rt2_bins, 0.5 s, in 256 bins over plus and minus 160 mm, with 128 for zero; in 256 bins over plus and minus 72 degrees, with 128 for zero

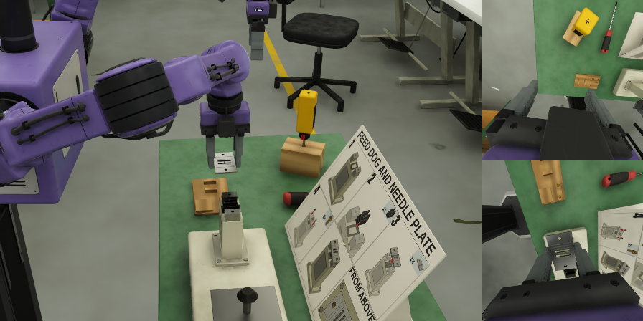R 432 -26 214, 1 1 -100, 100 10 1, 44. L 510 315 332, 0 0 -100, 0 -100 0, 94. Base. Camera 424 -1017 812, 4 85 -52, 100 -3 2

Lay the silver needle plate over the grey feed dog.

0 134 80 123 128 128 128 158 128 128 128 128 128 128 0 128 128 128
